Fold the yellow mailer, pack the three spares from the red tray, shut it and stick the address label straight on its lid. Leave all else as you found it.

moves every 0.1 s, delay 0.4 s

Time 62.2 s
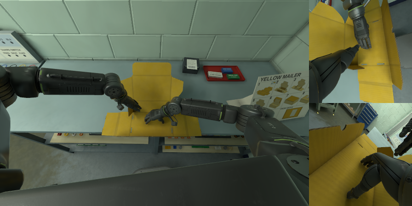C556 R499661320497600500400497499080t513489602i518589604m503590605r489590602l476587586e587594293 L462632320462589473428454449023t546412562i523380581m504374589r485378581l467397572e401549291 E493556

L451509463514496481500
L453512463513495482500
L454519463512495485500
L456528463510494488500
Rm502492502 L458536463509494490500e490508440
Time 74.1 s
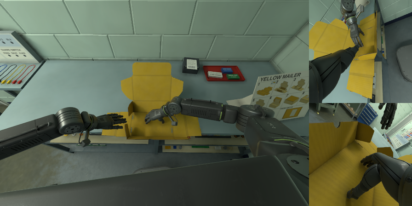C556 R499661320496600501400496498080t513490602i518589604m503590606r489590602l476587586e587594293 L445635297489599492422486439023t546412562i522379581m504374589r485378582l467397572e374570244 E493556

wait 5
Le502507497
Le504515493
Le505521489
Le507525487
Le508526486
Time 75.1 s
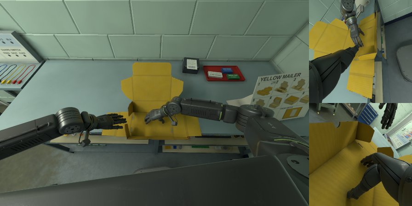C556 R499661320497600501400497498080t513490602i518589604m503590605r489590602l476587586e587594293 L445635297489599492422486439023t546412562i522379581m504374589r485378582l467397572e374571244 E493556

Le510528485
Le513531484
L501500500e517536483
Le522540482
Rm501494502 L500500500500500501500e520534485
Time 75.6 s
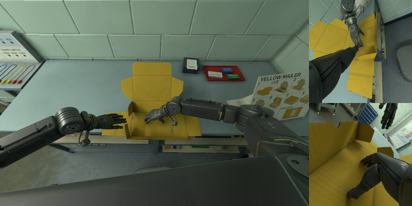C556 R499661320497600501400497498080t513490602i518589604m503590605r489590602l476587586e587594293 L445635297490599491422487439023t546412562i522379581m504374589r485378582l467397572e376581238 E493556

Le513521491
hold
hold
hold
hold
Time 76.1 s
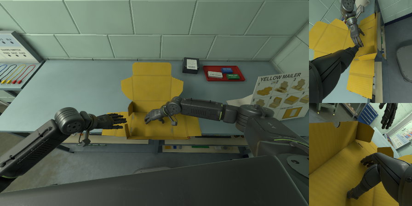C556 R499661320497600501400497498080t513490602i518589604m503590605r489590602l476587586e587594293 L445635297489599491422486439023t546412562i522379581m504374589r485378582l467397572e384595232 E493556

hold
hold
Rm500494502
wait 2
Le506508497
Le512515494
L498502498501499499500
Rm501494502 L493505494504498496500
L486509489507496492500
